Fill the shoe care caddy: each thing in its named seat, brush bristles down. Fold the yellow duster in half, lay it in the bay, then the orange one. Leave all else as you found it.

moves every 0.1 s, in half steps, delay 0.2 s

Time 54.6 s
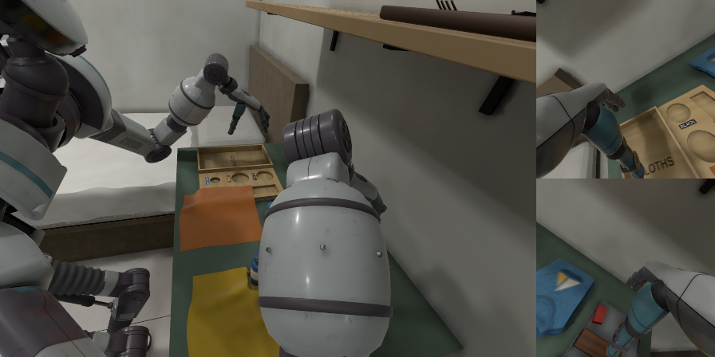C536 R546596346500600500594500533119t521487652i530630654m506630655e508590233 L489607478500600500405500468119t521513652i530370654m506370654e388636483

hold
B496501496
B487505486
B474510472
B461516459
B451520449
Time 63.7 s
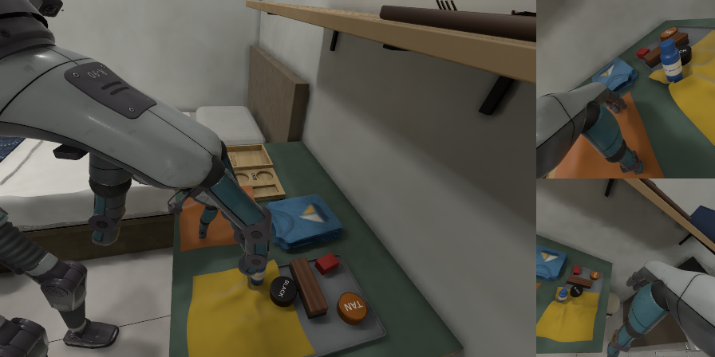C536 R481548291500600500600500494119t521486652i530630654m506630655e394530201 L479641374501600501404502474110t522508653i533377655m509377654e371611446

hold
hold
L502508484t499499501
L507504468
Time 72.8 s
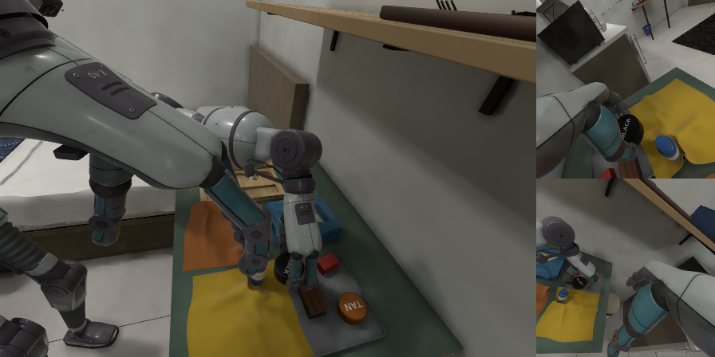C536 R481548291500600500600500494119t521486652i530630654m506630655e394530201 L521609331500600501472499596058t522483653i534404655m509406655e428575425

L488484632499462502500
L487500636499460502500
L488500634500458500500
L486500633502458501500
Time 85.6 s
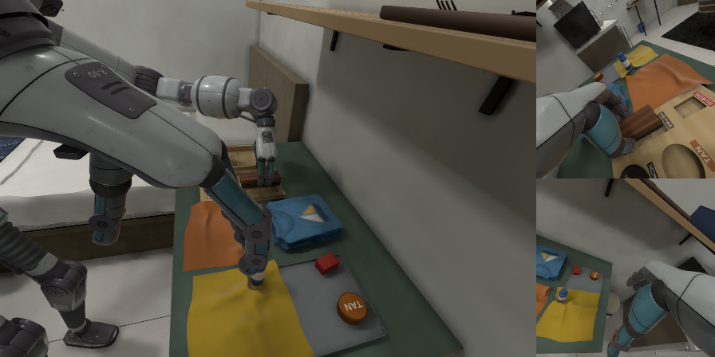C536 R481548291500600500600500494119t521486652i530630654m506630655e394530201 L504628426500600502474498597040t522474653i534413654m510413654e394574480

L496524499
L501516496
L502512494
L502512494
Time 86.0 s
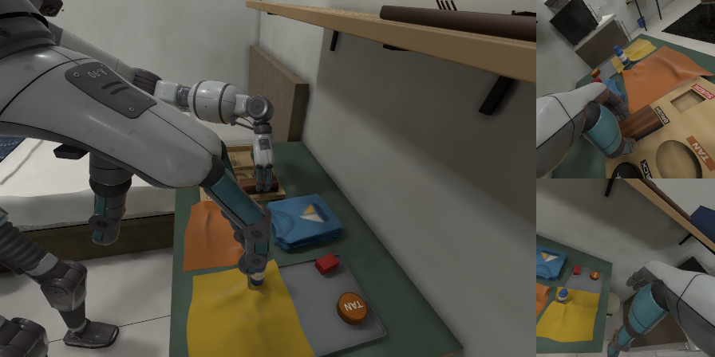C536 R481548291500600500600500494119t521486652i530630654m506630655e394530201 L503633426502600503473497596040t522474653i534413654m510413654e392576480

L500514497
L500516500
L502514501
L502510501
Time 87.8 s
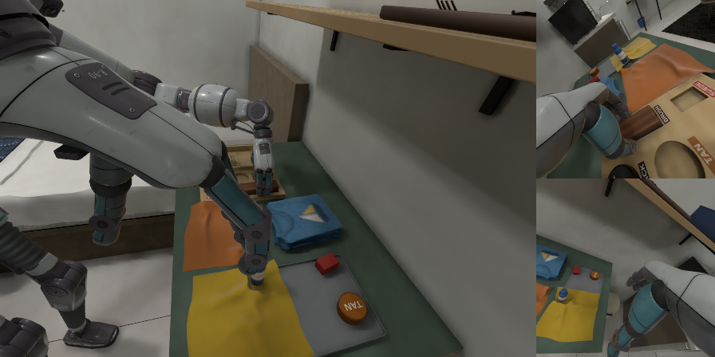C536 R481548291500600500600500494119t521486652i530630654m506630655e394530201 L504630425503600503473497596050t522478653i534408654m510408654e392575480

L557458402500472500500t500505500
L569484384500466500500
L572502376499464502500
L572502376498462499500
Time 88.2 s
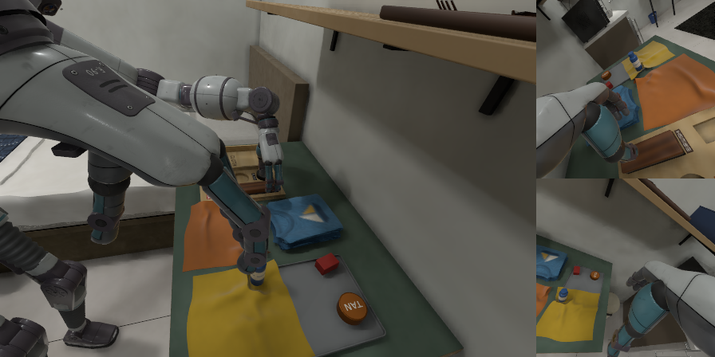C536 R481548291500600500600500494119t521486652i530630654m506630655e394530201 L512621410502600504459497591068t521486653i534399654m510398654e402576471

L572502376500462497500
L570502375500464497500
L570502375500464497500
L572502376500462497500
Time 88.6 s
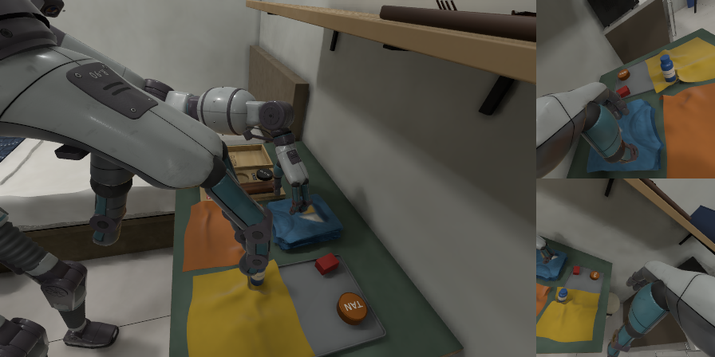C536 R481548291500600500600500494119t521486652i530630654m506630655e394530201 L527621385499600503436497577068t521486653i534398654m510398654e414579451

L573504375500462497500
L570502375500462497500e553484382
L570502375501464496500e549474376
L571502378501464496500
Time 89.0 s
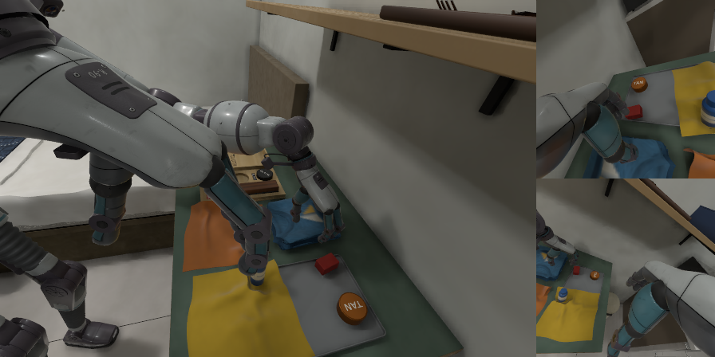C536 R481548291500600500600500494119t521486652i530630654m506630655e394530201 L544622356498600501416498554068t522486653i534398654m510398654e426577427

L569502379501464496500
L562506389501466496500
L545518418501476496500
L526526452501486496500
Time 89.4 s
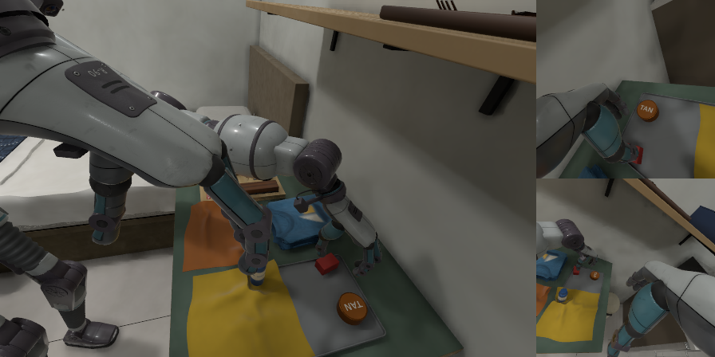C536 R481548291500600500600500494119t521486652i530630654m506630655e394530201 L557622334498600500406498534068t522486653i534398654m510398654e436567398

L511524483
hold
hold
hold
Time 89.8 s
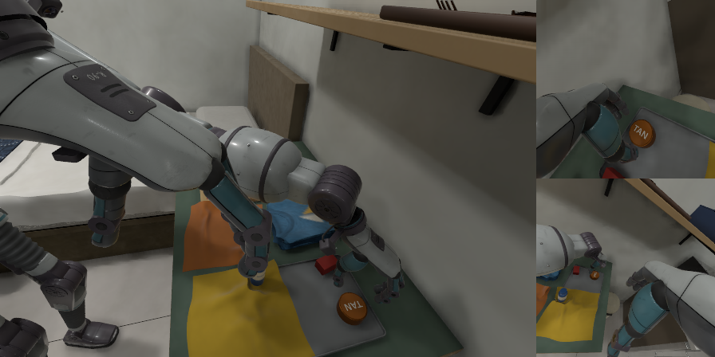C536 R481548291500600500600500494119t521486652i530630654m506630655e394530201 L562625325499600500403499526068t522486653i534398654m510398654e437563388

hold
hold
hold
hold
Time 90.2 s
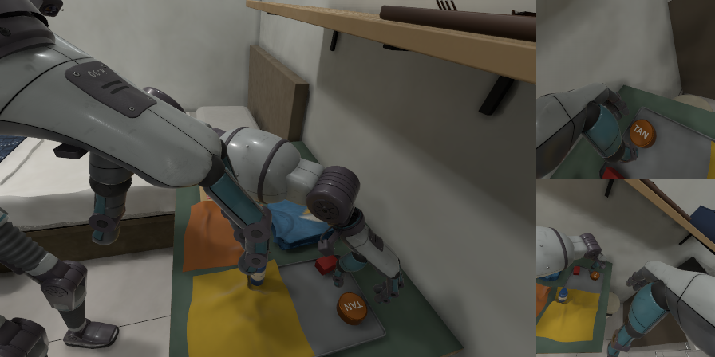C536 R481548291500600500600500494119t521486652i530630654m506630655e394530201 L562625325500600500403500526068t522486653i534398654m510398654e437563388

hold
L502502501
hold
hold
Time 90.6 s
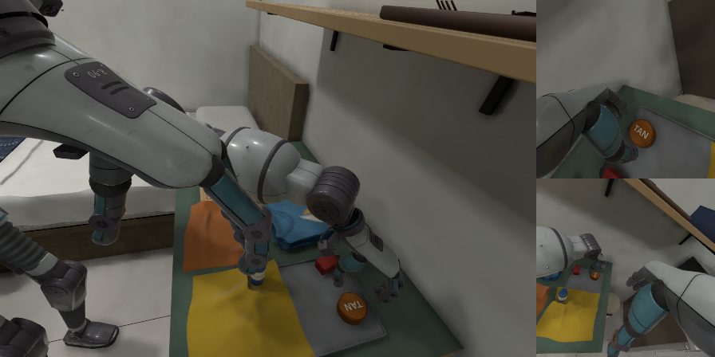C536 R481548291500600500600500494119t521486652i530630654m506630655e394530201 L562626325500600500403500526068t522486653i534398654m510398654e437563388

hold
Lt500501500i500499500
Lt500504500i500495500m500496500
Lt500507500i500492500m500493500
Lt500507500m500493500
hold
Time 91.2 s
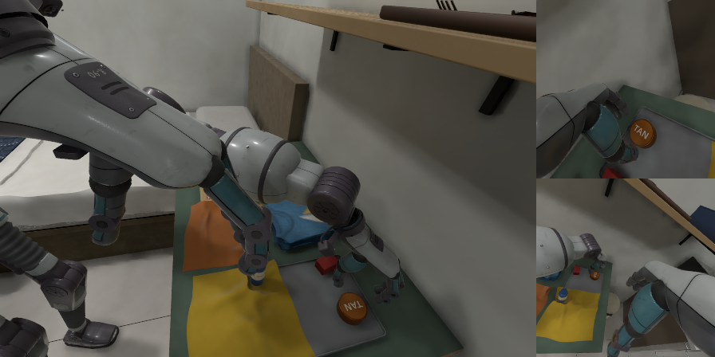C536 R481548291500600500600500494119t521486652i530630654m506630655e394530201 L562626325500600500403500526073t522488653i534395654m510396654e437563388

hold
L500502497
L500518487
L500534477e504486475
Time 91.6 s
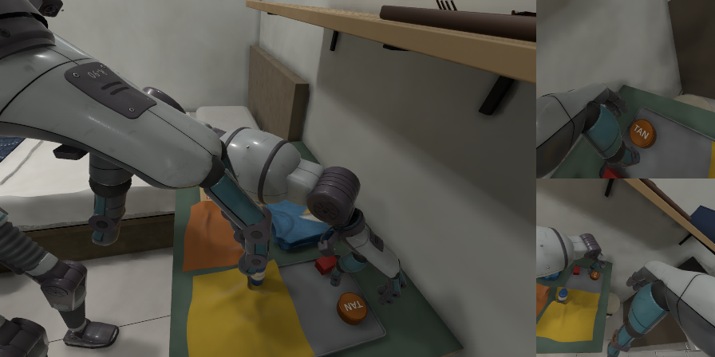C536 R481548291500600500600500494119t521486652i530630654m506630655e394530201 L562626325500600500403500526084t521494653i534390654m510390654e437563388

L501542478e505482476
L501538488e506482482
L500538497e504486485
L500532500e504488488
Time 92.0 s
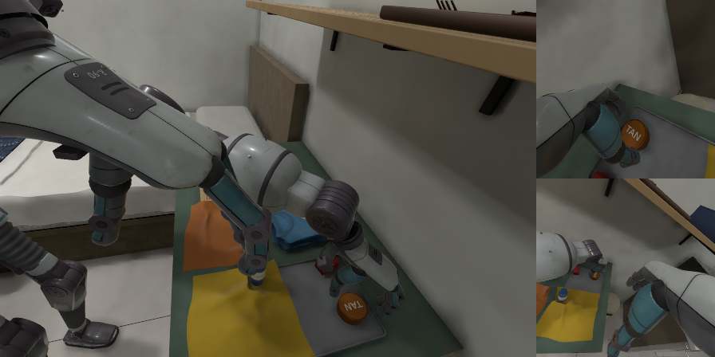C536 R481548291500600500600500494119t521486652i530630654m506630655e394530201 L562634321500600501403499526084t521494653i534390654m510390654e438560383

L500520500e503492492
L500508500
hold
hold
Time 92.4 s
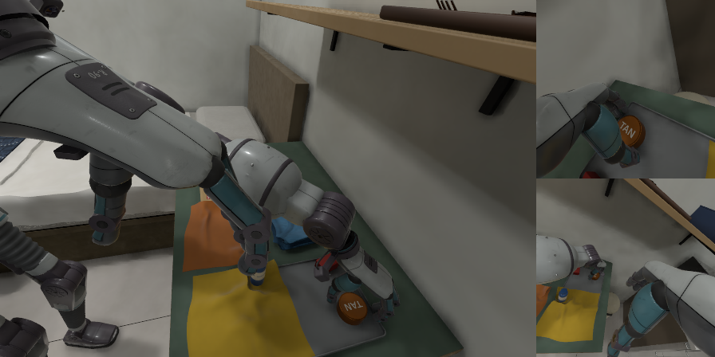C536 R481548291500600500600500494119t521486652i530630654m506630655e394530201 L562638322500600501403500526084t521494653i534390654m510390654e439558381

L500500500500498500500
L500500500
Lt500496500i500505500m499504500
L500502500t500492500i500508500m499507500
L500502500t500489500i500511500m500510500
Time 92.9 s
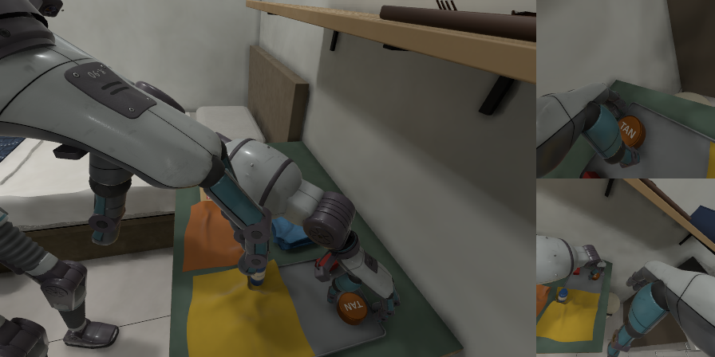C536 R481548291500600500600500494119t521486652i530630654m506630655e394530201 L562638322500600500403500525084t521494653i534390654m510390654e439558381

Lt500488500i500511500m500511500
Lt500489500i500511500m500511500
Lt500502500i500502500m500511500
Lt500501500m500499500
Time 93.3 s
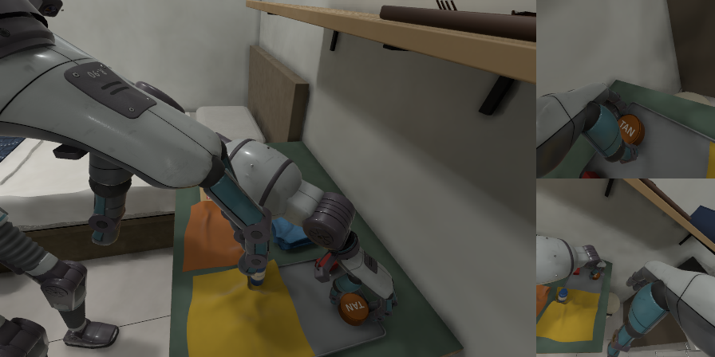C536 R481548291500600500600500494119t521486652i530630654m506630655e394530201 L562638321500600501403500525061t521483653i534402654m509402654e439558381

Lt501494500i499502500m500499500
L500482500t501487499i499503500m500499499e507494518
L501452498t501487499i499505500m500504499e511492538
L495430514t500488498i499508499m500507498e509502570
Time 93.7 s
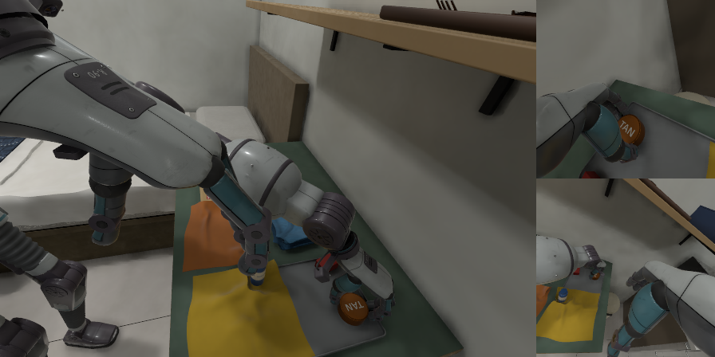C536 R481548291500600500600500494119t521486652i530630654m506630655e394530201 L562638321500600501403500525060t521484654i534403655m509404654e439558382

L477430540i499509499m500507499e500520606
L461440568
L444464593t501488499
L431488613e456556647
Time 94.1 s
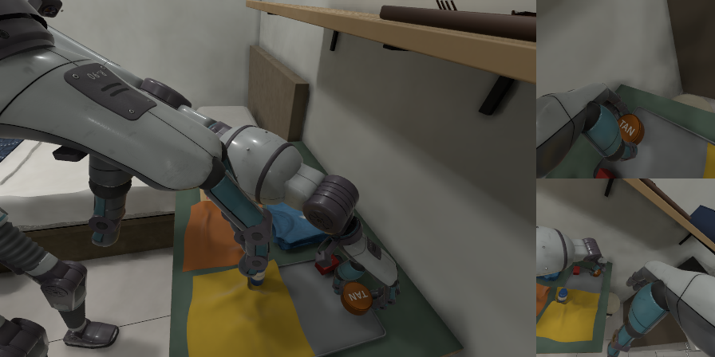C536 R481548291500600500600500494119t521486652i530630654m506630655e394530200 L559625326501600501403500525058t521482653i534403655m509405654e439561402

L425500624
L427498623
L427498623
L424500623
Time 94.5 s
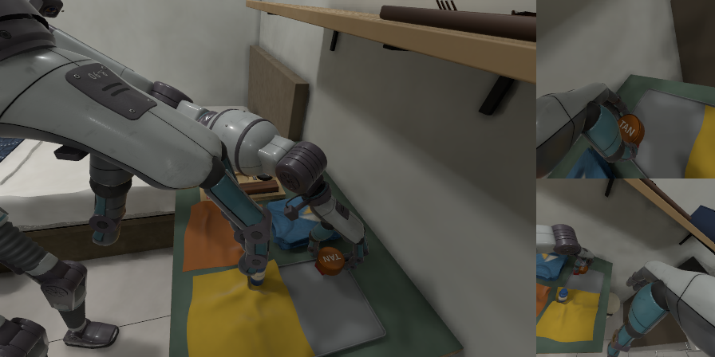C536 R481548291500600500600500494119t521486652i530630654m506630655e394530200 L545622349501600501403501525058t521483653i534403655m509406654e428571432

L424500623e433504627
L425498624e430494625
L425500624e426488620
L424500623e421484613
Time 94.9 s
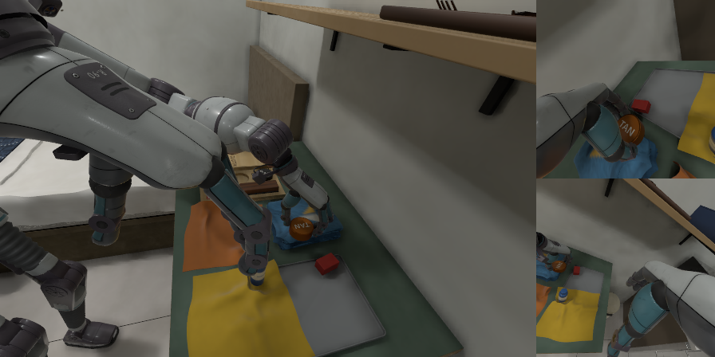C536 R481548291500600500600500494119t521486652i530630654m506630655e394530200 L529622373501600501403501525058t521483653i534403655m509406654e414573459

L427498623e419474609
L427498623e416466607
L425498624e412458602
L424498623e409450599
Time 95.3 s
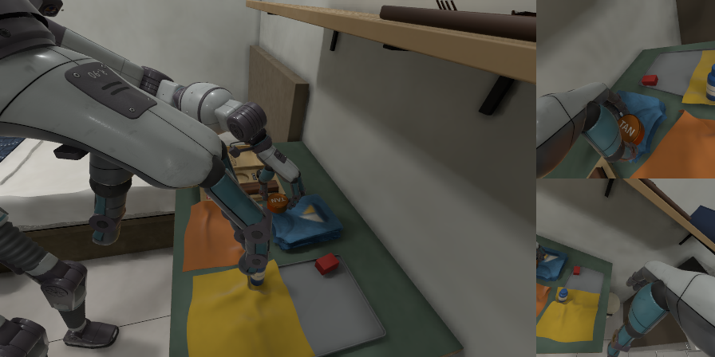C536 R481548291500600500600500494119t521486652i530630654m506630655e394530200 L514622398501600500403500525058t521483653i534403655m509406654e397569481

L427496623e408438594
L425500621e409430586
L429498619e411420580
L435502609
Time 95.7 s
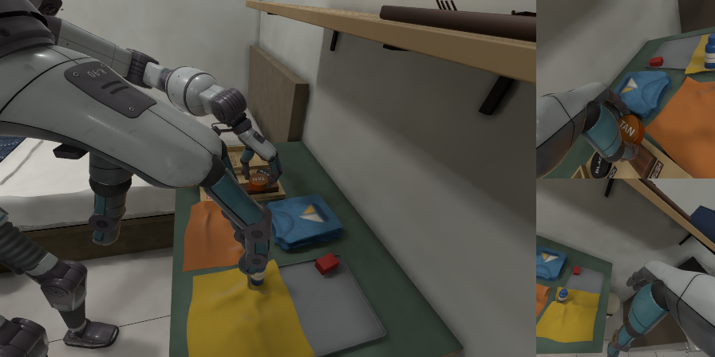C536 R481548291500600500600500494119t521486652i530630654m506630655e394530200 L498622423500600501403500525058t521483653i534403655m509406654e378557501

L452522576
L474532541500500500500
L491528516
hold
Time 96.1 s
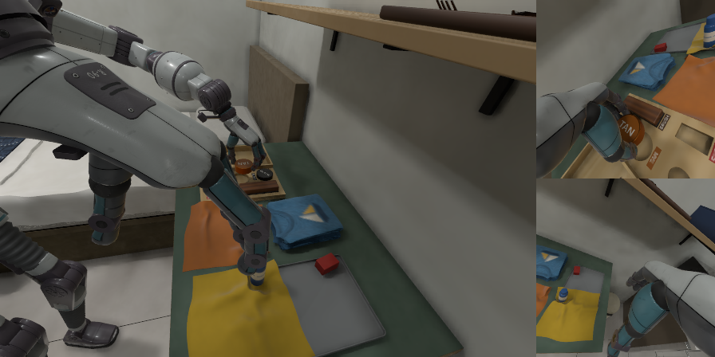C536 R481548291500600500600500494119t521486652i530630654m506630655e394530200 L486624442500600500403500525058t521483653i534404655m509406654e366546510

hold
hold
L500500500
hold
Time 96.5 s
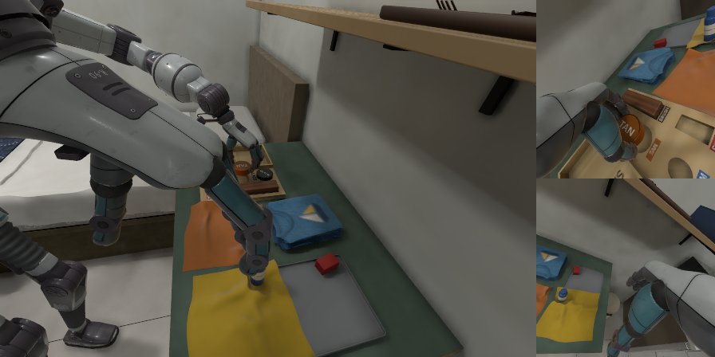C536 R481548291500600500600500494119t521486652i530630654m506630655e394530201 L486627443500600500403500525058t521483653i534404655m509406654e366546510

hold
hold
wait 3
L498498499
hold
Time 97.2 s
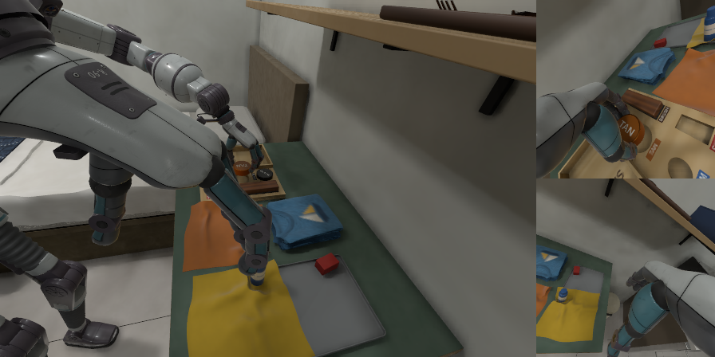C536 R481548291500600500600500494119t521486652i530630654m506630655e394530201 L485627443500600500403500525058t521483653i534404655m509406654e366546510

hold
L500502500
L494512501
L488522499
L486526499
L488524499
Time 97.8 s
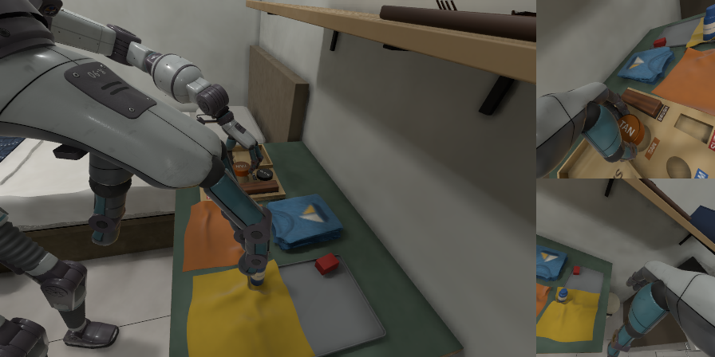C536 R481548291500600500600500494119t521486652i530630654m506630655e394530201 L484629443500600500403500525058t521483653i534404655m509406654e365547510

L496520499
L503516500
L509512502
L507512500
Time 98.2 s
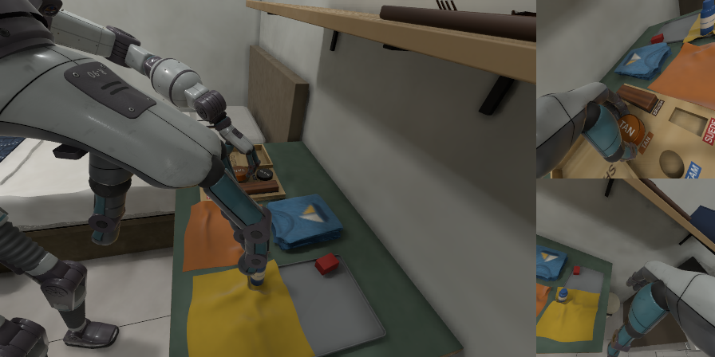C536 R481548291500600500600500494119t521486652i530630654m506630655e394530201 L483633443500600500403500525058t521483653i534404655m509406654e365549510

L506512499
L501510498
L500510500
L499510502
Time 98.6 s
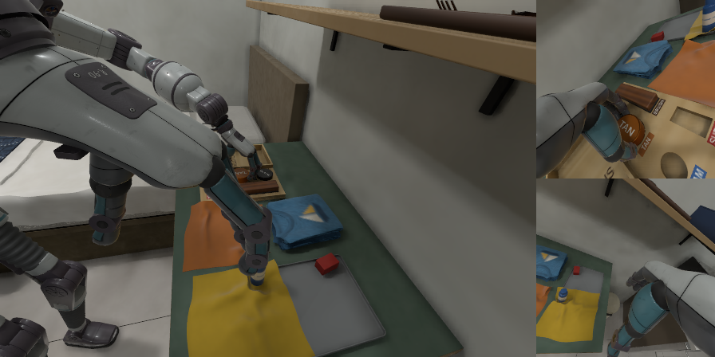C536 R481548291500600500600500494119t521486652i530630654m506630655e394530201 L484636443500600500403500525058t521483653i534404655m509406654e365551509

L499508502
hold
hold
Lt501494500i500504500m500502500
L500502500t501500500i500500501m500501500
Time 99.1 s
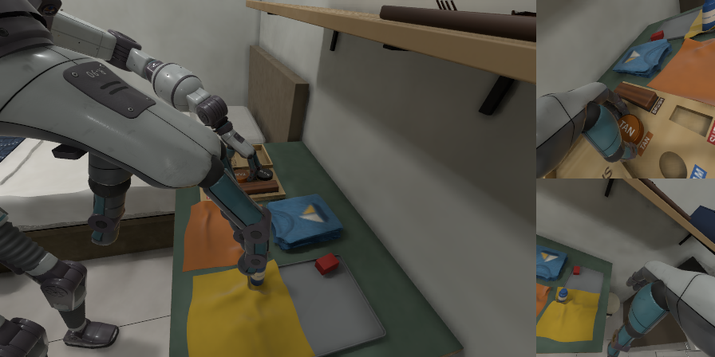C536 R481548291500600500600500494119t521486652i530630654m506630655e394530201 L484637443500600500403500525058t521483653i534404655m509406654e365551508

Lt500501500i500499500m500499500
hold
L499500502t499500500i500498500m500498500
L500492500i500498500m500498500
L500468500t500504500i500494500m500494500
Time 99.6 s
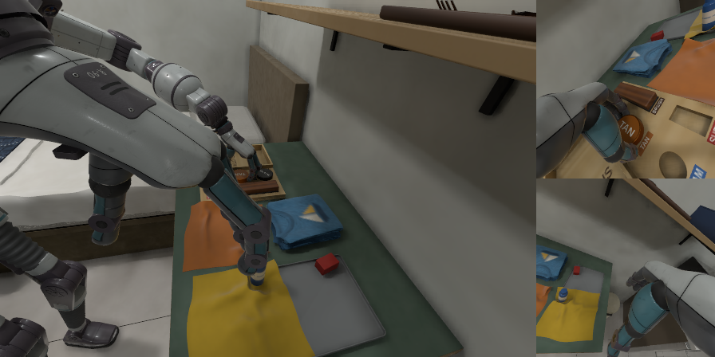C536 R481548291500600500600500494119t521486652i530630654m506630655e394530201 L484637443500600500403500525061t521485653i534403655m509405654e365551508

L504442495t500507500i500491500m500490500
L522426471500494500500t500506500i500493500m500491500
L542430442499486502500t500503500
L564454410499480502500e574562446
